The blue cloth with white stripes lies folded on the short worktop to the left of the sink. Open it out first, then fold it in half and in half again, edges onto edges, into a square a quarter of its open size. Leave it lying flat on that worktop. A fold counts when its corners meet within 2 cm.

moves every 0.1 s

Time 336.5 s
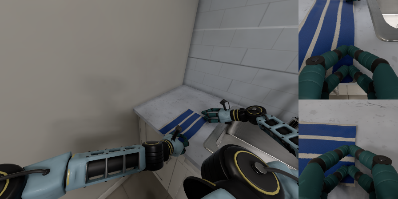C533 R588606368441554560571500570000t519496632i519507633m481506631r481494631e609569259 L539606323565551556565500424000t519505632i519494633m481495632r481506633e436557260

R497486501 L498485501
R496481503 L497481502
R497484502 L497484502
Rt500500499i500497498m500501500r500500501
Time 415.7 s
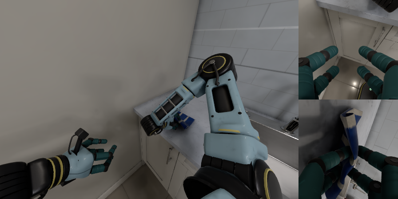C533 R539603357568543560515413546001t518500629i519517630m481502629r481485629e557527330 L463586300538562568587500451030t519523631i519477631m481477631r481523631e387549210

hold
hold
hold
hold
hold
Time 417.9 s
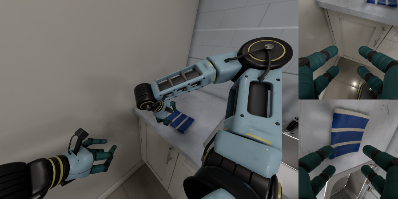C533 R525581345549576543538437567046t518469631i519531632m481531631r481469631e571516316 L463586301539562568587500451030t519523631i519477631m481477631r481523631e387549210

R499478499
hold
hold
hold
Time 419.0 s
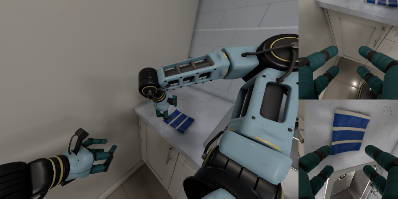C533 R525576344544581539542443571050t518467631i519533631m481533631r481467631e574515313 L463586301539562568587500451030t519523631i519477631m481477631r481523631e387549210

done
